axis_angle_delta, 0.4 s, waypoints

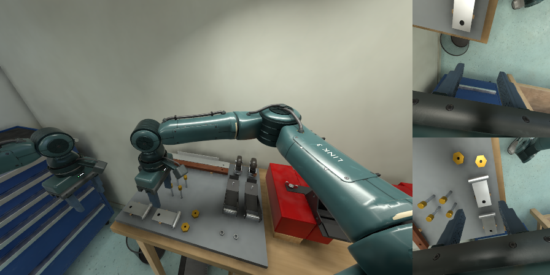R 415 32 159, 0 1 -100, -87 50 0, 58. L 476 254 139, -1 1 -100, -87 50 1, 58. Base. Head -15 31. Camera 116 -25 525, 83 -23 -52, -27 -96 0

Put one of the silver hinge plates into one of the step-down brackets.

right position: 0.2 0.2 -12.5; rotation: -0.97 0.26 -0.03 0.2
left position: 0.0 0.1 0.0
